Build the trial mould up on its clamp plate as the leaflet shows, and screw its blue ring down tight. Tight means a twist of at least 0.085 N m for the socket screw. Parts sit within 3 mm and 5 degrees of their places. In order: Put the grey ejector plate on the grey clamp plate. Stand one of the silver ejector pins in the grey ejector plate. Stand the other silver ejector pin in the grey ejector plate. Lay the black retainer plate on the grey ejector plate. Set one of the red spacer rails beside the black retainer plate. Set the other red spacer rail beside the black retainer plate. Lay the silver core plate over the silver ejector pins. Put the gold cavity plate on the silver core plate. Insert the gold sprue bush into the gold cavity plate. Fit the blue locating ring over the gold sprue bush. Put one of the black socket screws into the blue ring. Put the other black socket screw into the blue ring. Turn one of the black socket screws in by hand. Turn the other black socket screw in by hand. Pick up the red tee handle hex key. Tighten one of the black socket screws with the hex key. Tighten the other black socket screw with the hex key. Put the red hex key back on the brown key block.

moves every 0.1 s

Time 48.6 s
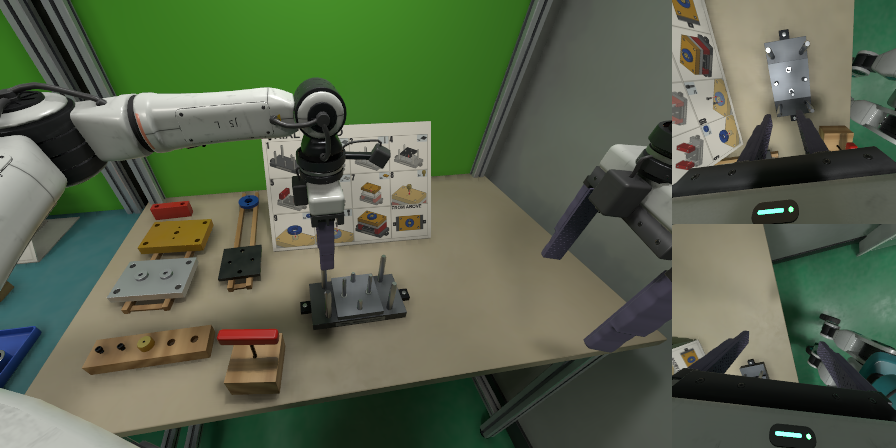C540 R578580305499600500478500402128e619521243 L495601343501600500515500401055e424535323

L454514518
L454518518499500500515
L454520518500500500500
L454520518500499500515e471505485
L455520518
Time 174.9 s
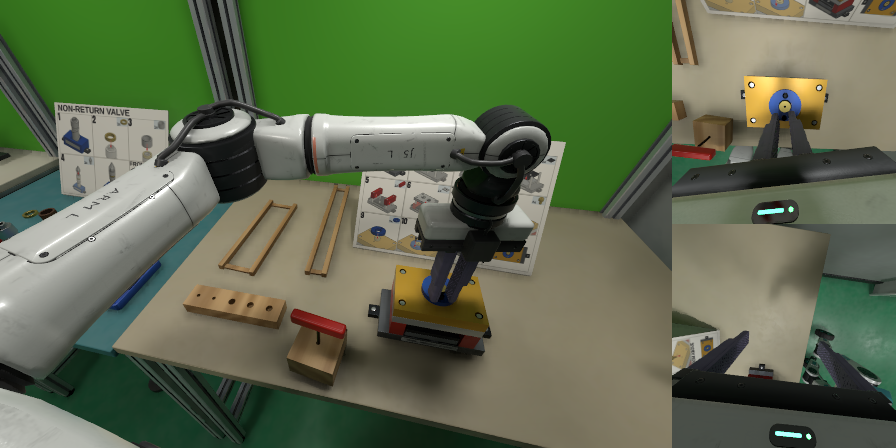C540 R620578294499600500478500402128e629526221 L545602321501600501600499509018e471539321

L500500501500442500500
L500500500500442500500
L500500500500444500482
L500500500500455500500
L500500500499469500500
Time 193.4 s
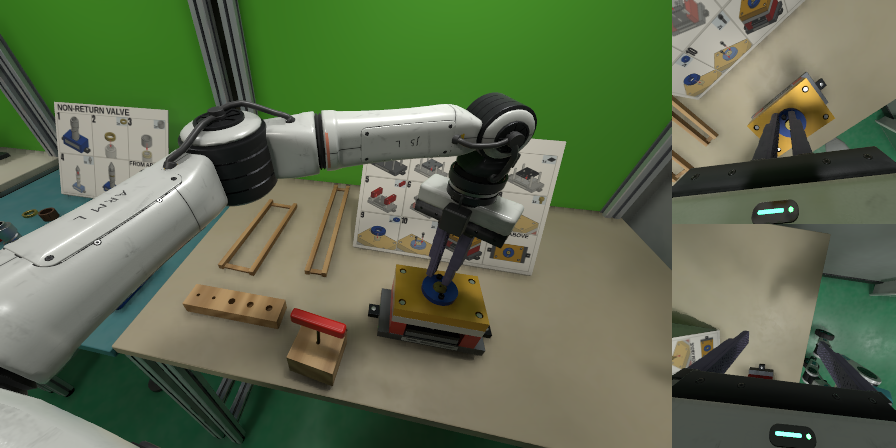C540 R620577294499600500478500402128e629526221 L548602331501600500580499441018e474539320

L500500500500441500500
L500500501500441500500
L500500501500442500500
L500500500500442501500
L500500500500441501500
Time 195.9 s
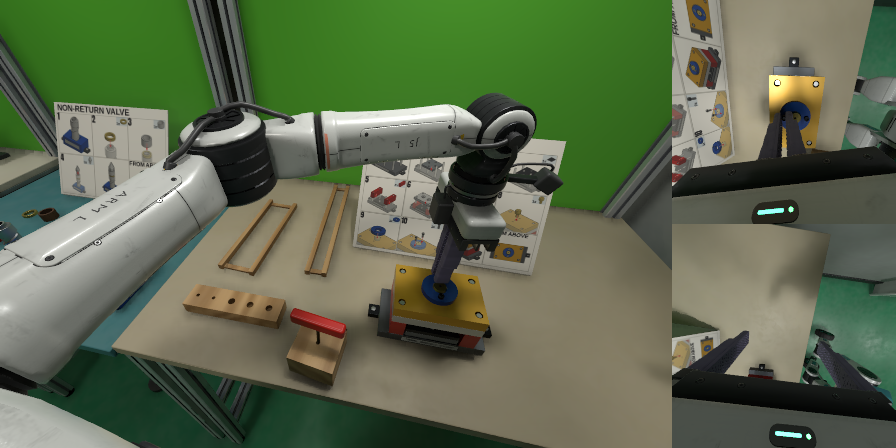C540 R620577294499600500478500402128e629526221 L549602331501600499486499401008e474539320

L499499501500559500500
L499499501500559500500
L500499501501559500500
L500499501501559500500
L500499501501559500500
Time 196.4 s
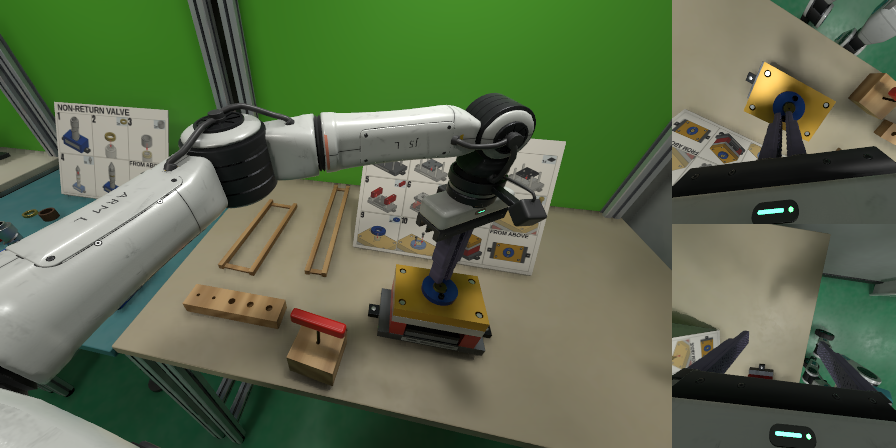C540 R620577294499600500478500402128e629526221 L549602331500600499405500469008e474539320

L500499501500559500500
L500499501500559500500
L500499501501559500500
L500499501501559500500
L500499501501556500500
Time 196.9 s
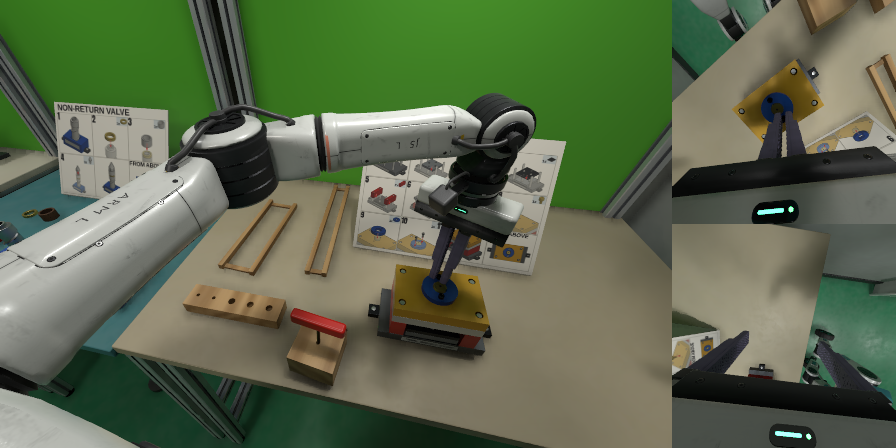C540 R620577294499600500478500402128e629526221 L549602330499600500430500572008e474540320

L500499501500545500500
L500499501500532500500
L500499501501516500500
L500499501501505500500
hold
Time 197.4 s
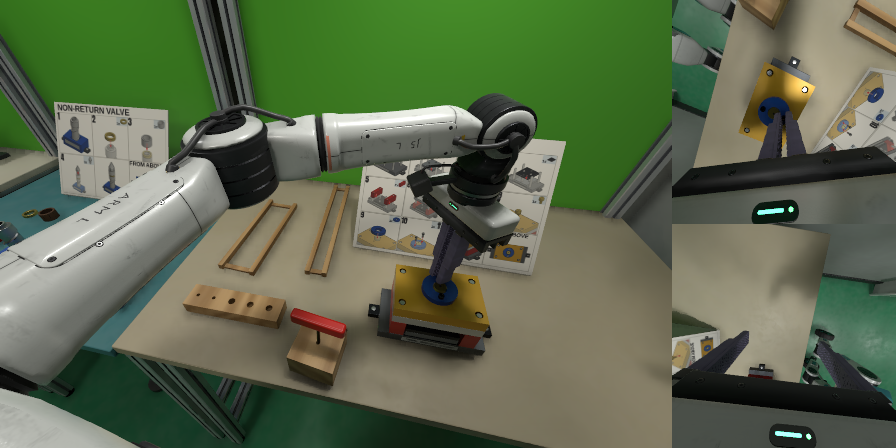C540 R620577294499600500478500402128e629526221 L548602330499600500464499593008e474540320

hold
L500499501500500500515
L500499501500499500510
hold
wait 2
L500500499500500500500
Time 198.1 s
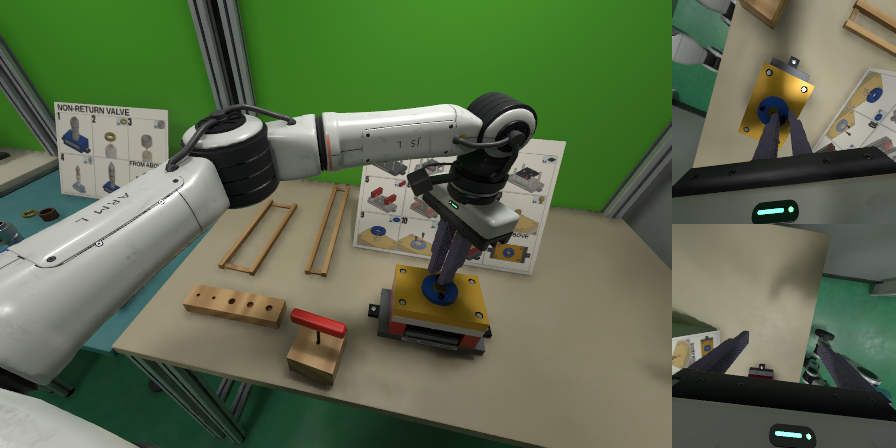C540 R620577294500600500478500402128e629526221 L548602330499600500463499593018e474540320

L500499499
L500493499
L499485499500499500500
L494477497500493500505
L489474495500486500504
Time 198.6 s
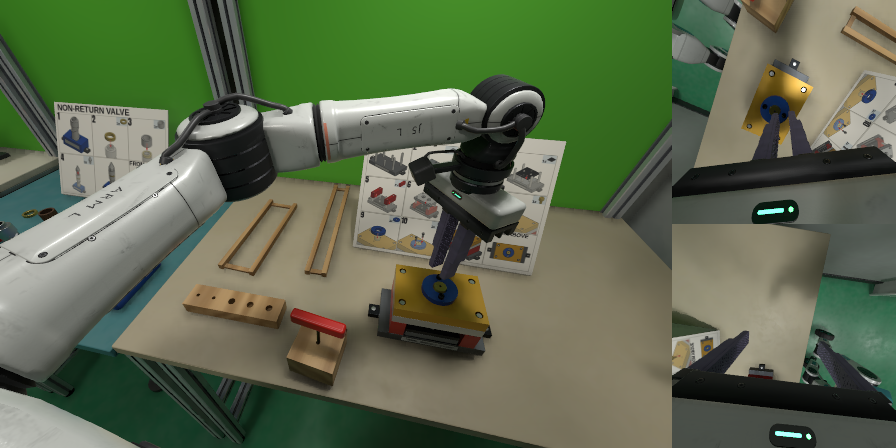C540 R620577294499600500478500402128e629526221 L547596330499600500459499591018e473536320

L482478493500478500500
L476486491499470500507
L474492490499466500500
L472497489500465500506
L471500488500465500500
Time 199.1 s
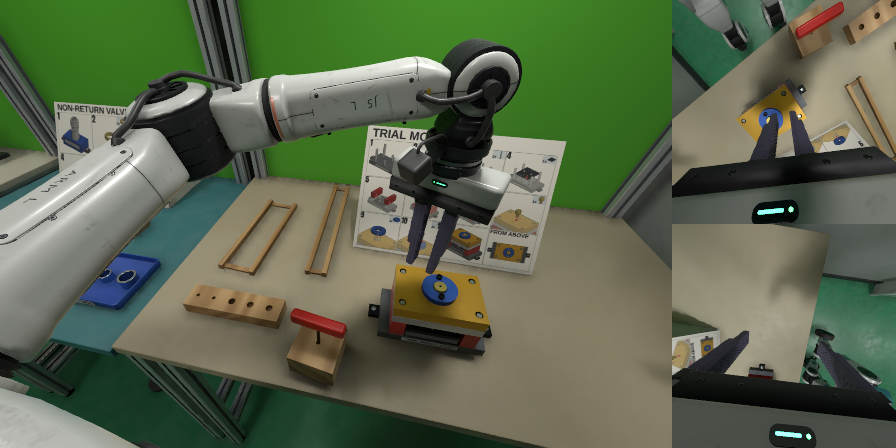C540 R620577294499600500478500402128e629526221 L535589325500600501418499557027e460533324

L471501488499464500504
L472502489499464501500
L472501489499464501503
L473501488499464500500
L473501488499464500503
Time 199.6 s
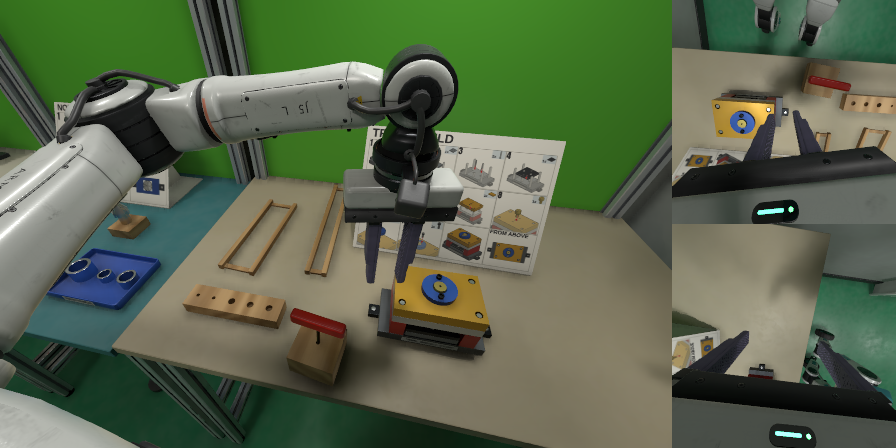C540 R620577294499600500478500402128e629526221 L520589319500600500400500492034e445533326

L473501489499464501500
L472501490499464501503
L472501489499465500500
L473500489500465500500
L475501489500466501500
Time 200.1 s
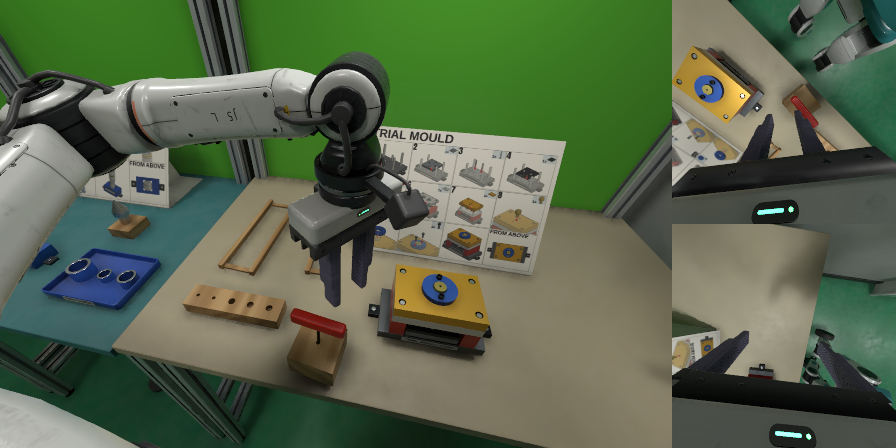C540 R620577294499600500478500402128e630526221 L505590313501600500427500432040e431533324

L477504490499469501504e478496495
L481505492499476500500
L485505494500482500500
L490507495500488500500
L494508497499492500500
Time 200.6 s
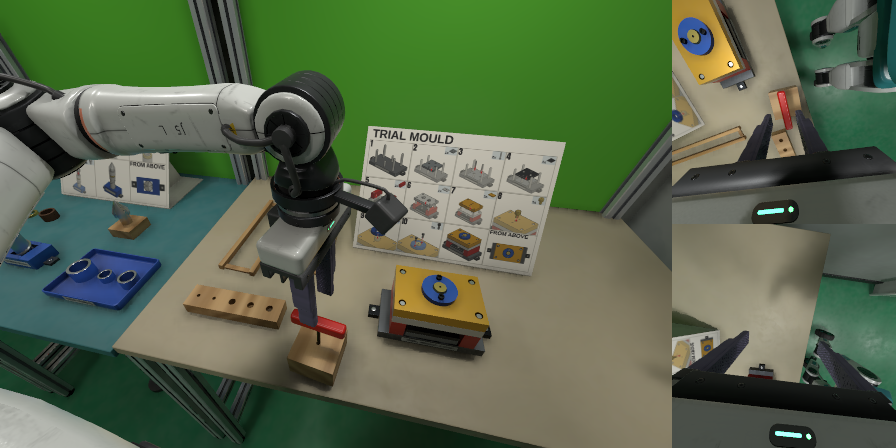C540 R620578294499600500478500402128e630526221 L495593310501600500461500408044e421533322

L497507499499495501500
L499505499
L500503499500500500500
hold
hold
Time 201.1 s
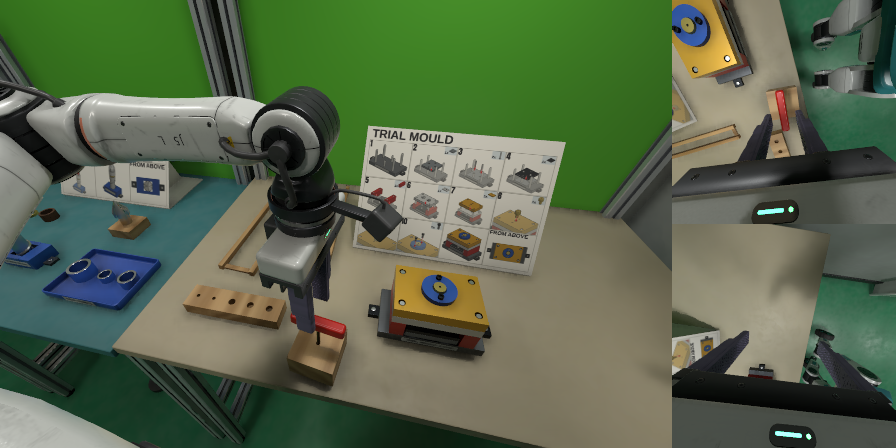C540 R620578294499600500478500402128e630526221 L494595309500600499465499406044e420534322

hold
L501507501
L502515501
L502521500
L501522500
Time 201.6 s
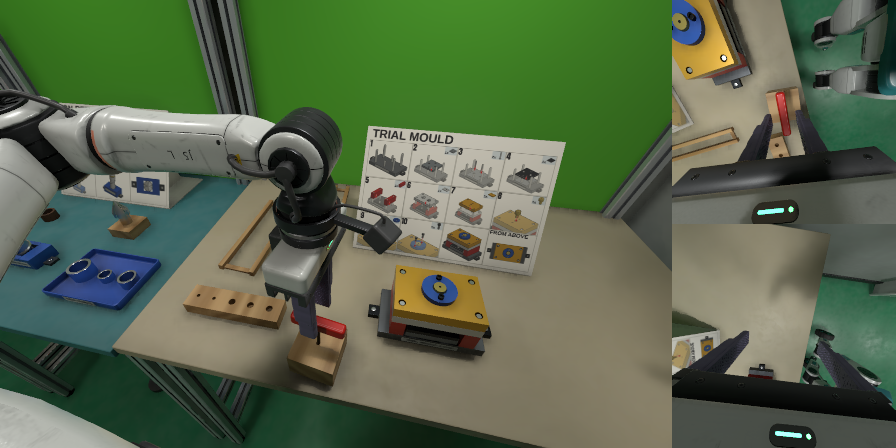C540 R620578294499600500478500402128e630526221 L495601309500600499465499406044e421537323

L501519500
L500514499
L500508499
L500505500
hold
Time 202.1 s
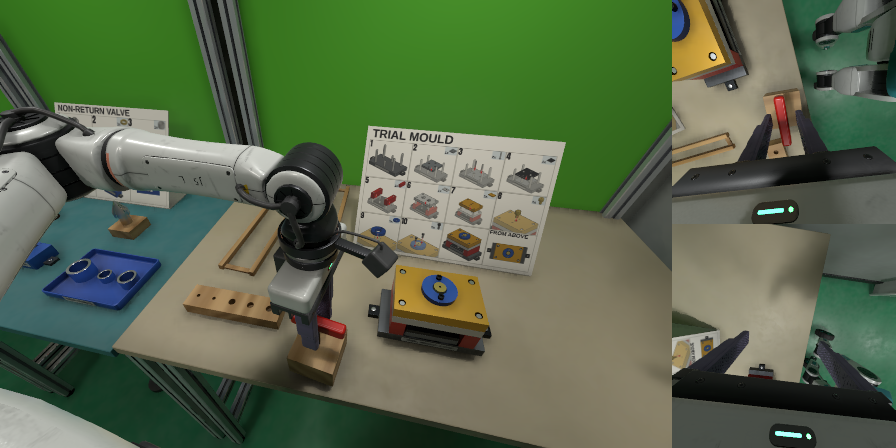C540 R620578294499600500478500402128e630526221 L495608309500600499465499406044e421540323

hold
L500500500500499500460
L500500500500499500460
L500500500500500500460
L500500500500500500466
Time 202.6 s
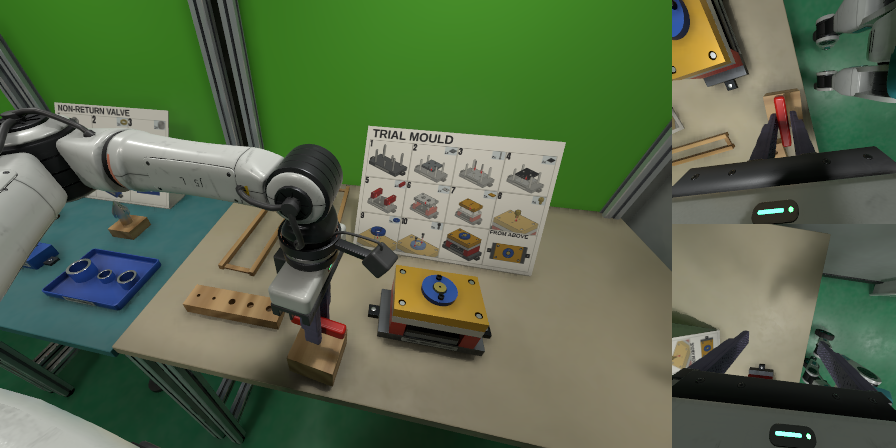C540 R620578294499600500478500402128e630526221 L495608309500600499466499406017e421540323

hold
hold
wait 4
L500493500
L500484501
L500477501
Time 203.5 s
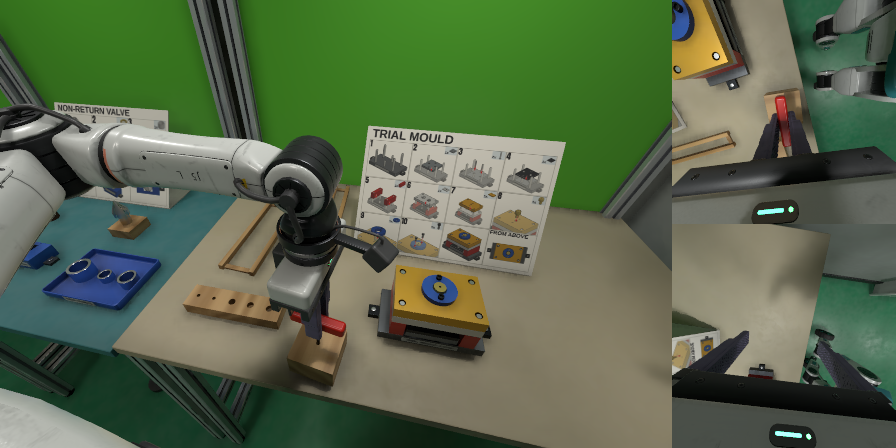C540 R620578294499600500478500402128e630526221 L495605309500600499466499406017e421539323

L500473500
L500470501e501482498
L501468501500499500500
L505463501500493500500
L509459502500485500500
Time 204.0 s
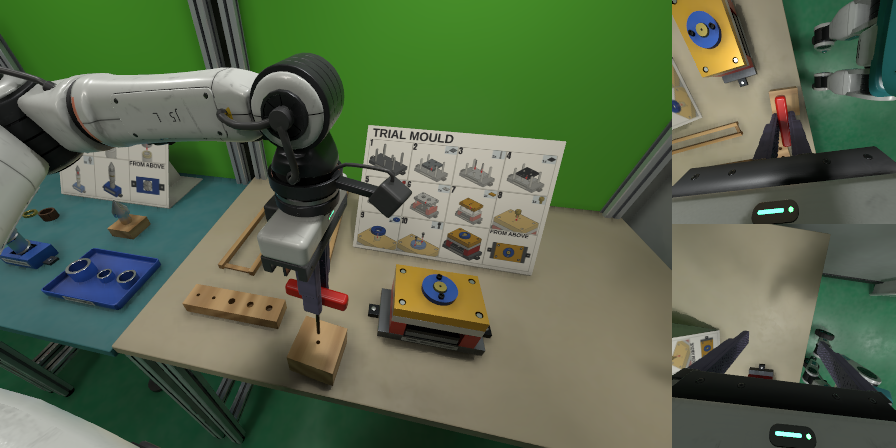C540 R620577294499600500478500402128e630526221 L496587310501600499470499405017e422530322

L514465503500477501500
L518475503500470501500
L520486504500465500500
L520494505501463499500
L521498505501463500500e518487499
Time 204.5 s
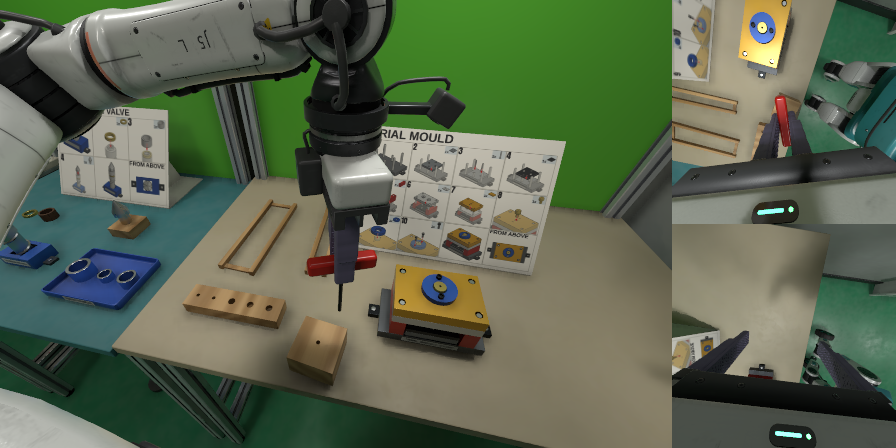C540 R620577294500600500478500402128e629526221 L505575312500600499527499404017e432521322

L522499505500463500500
L522499505500462499500
L522499505501462499500
L522498504501463500500
L522498504500463500500
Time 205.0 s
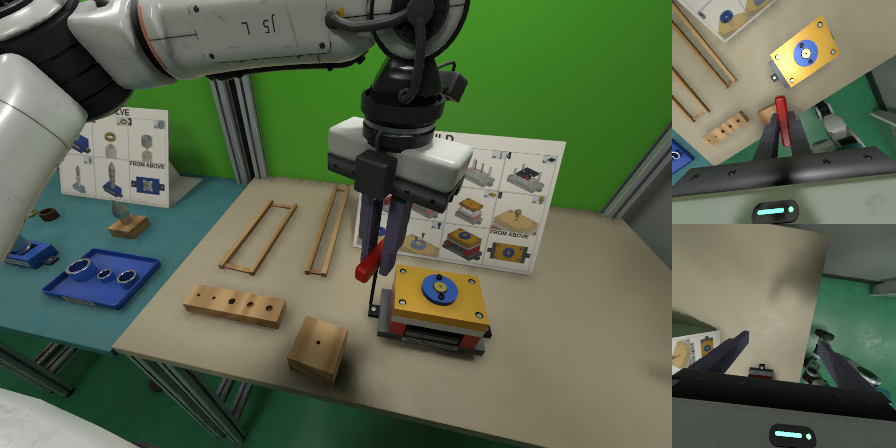C540 R620577294500600500478500402128e630526221 L517575314500600500583500445017e443515321

L522499504500463499500
L522499504500462499500
L521499505501462500500
L521499505501463500500
L521498505500463500500e519490493
